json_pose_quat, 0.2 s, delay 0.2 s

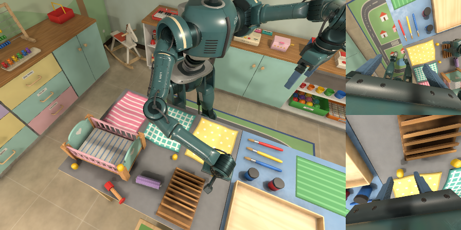R 521 -299 75, -14 15 -98, -81 -59 2, 55. L 478 45 429, 0 0 -100, 0 -100 0, 110. Base. Camera 620 -605 846, -48 35 -81, 55 84 4
{"right": {"position": [0.521, -0.299, 0.075], "rotation": [0.038, -0.887, 0.450, 0.096], "gripper": 0.055}, "left": {"position": [0.478, 0.045, 0.429], "rotation": [0.000, -1.000, 0.000, 0.000], "gripper": 0.110}, "base": [0.000, 0.000, 0.000]}

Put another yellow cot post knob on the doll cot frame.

{"right": {"position": [0.524, -0.293, 0.067], "rotation": [0.039, -0.887, 0.450, 0.094]}}
